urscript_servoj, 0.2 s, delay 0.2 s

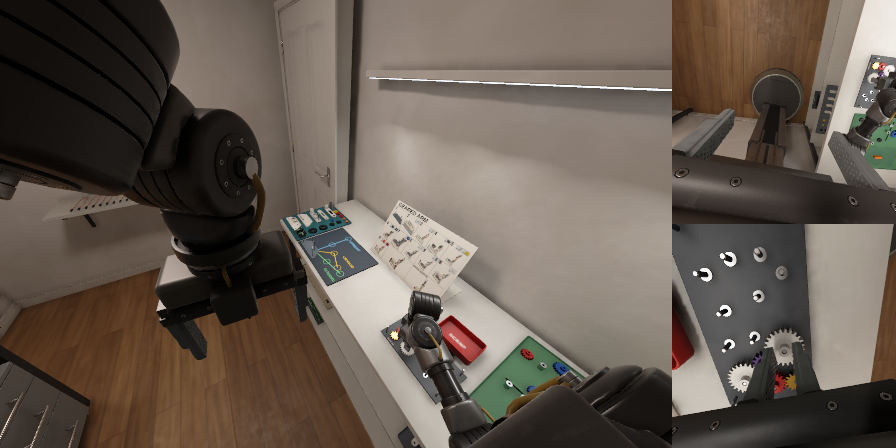R joints 1 9 11 104 29 -109 129, 393 -412 50, 0 0 -100, -21 98 0, 20. L joints 141 4 -93 119 -60 43 -144, 317 -1 536, 0 0 -100, 0 -100 0, 110. Torso joints 935. Base. Head -23 34. Camera 132 -34 799, 76 -32 -57, -39 -92 0
servoj([0.0182, 0.1604, 0.1898, 1.8075, 0.5070, -1.8956, 2.2487]) # right
rq_move(209) # right
servoj([2.4649, 0.0628, -1.6277, 2.0791, -1.0405, 0.7567, -2.5058]) # left
rq_move(0) # left
set_torso([0.935])
set_base([0.000, 0.000, 0.0000])
set_head([-0.3985, 0.6005])

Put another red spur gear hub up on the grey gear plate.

servoj([-0.1305, 0.1604, 0.2563, 1.9920, 0.5290, -1.9520, 2.1934]) # right
rq_move(195) # right
servoj([2.4654, 0.0633, -1.6267, 2.0806, -1.0403, 0.7567, -2.5043]) # left
set_base([0.000, 0.000, 0.0001])
